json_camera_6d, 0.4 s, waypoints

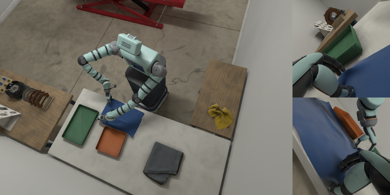R -365 24 1704, 10 41 91, -11 91 -40, 36, tips 13 15 104, 18 64 105, 3 64 105. L -437 210 1640, -14 35 93, 99 8 12, 36, tips 13 -15 105, 18 -63 106, 3 -64 106. Base. Camera 1580, -10 -36 -93
{"right": {"position": [-0.365, 0.024, 1.704], "rotation": [0.990, 0.059, -0.130, -0.106, 0.912, -0.396], "gripper": 0.036, "thumb": [0.013, 0.015, 0.104], "index": [0.018, 0.064, 0.105], "middle": [0.003, 0.064, 0.105]}, "left": {"position": [-0.437, 0.210, 1.640], "rotation": [0.034, -0.935, 0.354, 0.989, 0.082, 0.120], "gripper": 0.036, "thumb": [0.013, -0.015, 0.105], "index": [0.018, -0.063, 0.106], "middle": [0.003, -0.064, 0.106]}, "base": [0.000, 0.000, 0.000]}

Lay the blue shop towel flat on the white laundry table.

{"right": {"position": [-0.372, 0.001, 1.656], "rotation": [0.995, -0.034, -0.095, -0.010, 0.905, -0.424], "gripper": 0.036, "thumb": [0.013, 0.015, 0.104], "index": [0.018, 0.064, 0.105], "middle": [0.004, 0.064, 0.105]}, "left": {"position": [-0.427, 0.183, 1.590], "rotation": [0.013, -0.935, 0.355, 0.990, 0.062, 0.126], "gripper": 0.036, "thumb": [0.013, -0.015, 0.105], "index": [0.018, -0.063, 0.106], "middle": [0.003, -0.064, 0.106]}, "base": [0.000, 0.000, 0.000]}
